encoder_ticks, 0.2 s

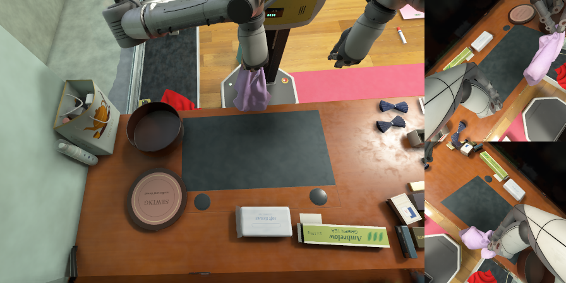R joints 84 67 -48 119 -78 101 -114, 416 -161 305, -42 0 -91, 90 14 -42, 0, tips 17 40 134, 18 55 135, 7 48 68, -11 47 60. L joints 103 65 -73 117 -71 77 -121, 416 74 303, -42 0 -91, -85 34 39, 0, tips 17 -40 133, 20 -53 135, 7 -48 74, -11 -44 65. Torso joints 608. Camera 882 -266 856, -36 -5 -93, 3 100 -7
3009,2805,1506,3398,1156,3192,750,0,17,40,134,18,55,135,7,48,68,-11,47,60,3225,2788,1213,3382,1236,2930,667,0,17,-40,133,20,-53,135,7,-48,74,-11,-44,65,608

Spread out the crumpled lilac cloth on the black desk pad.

3009,2805,1506,3398,1156,3192,750,0,23,83,110,28,13,108,7,48,68,-11,47,60,3225,2788,1213,3383,1236,2929,667,1,18,-42,132,20,-56,135,7,-47,73,-11,-44,65,608
